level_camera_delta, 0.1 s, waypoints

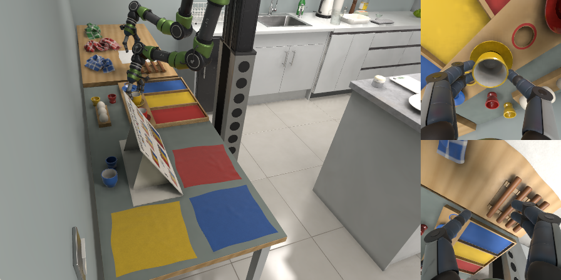R -447 707 1880, 1 100 0, 48 0 88, 70, tips 0 -44 146, 12 43 147, -12 43 147. L -345 802 1448, -3 100 2, -40 0 -92, 51, tips 0 34 145, 12 -35 147, -12 -33 146. Base. Camera 1685, 5 60 80, 100 -8 0

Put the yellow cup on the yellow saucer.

R500500500500499500501t500499500i500499500m500500500 L500499500500500500486t500491499i500508499m500506499 B499500500
